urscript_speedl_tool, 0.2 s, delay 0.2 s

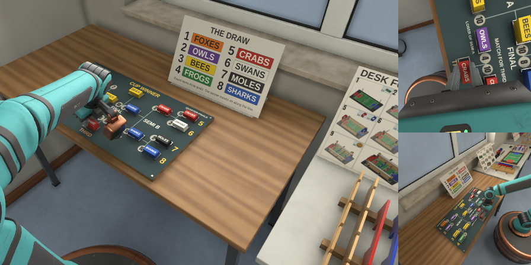R -373 704 752, -34 91 24, 58 0 81, 23. Camera 1556, 0 71 70, 100 0 0

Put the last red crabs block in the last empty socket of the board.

speedl(in_tool([0.005, -0.001, 0.014, 0.00, 0.00, 0.00]), a=5)
rq_move(254)
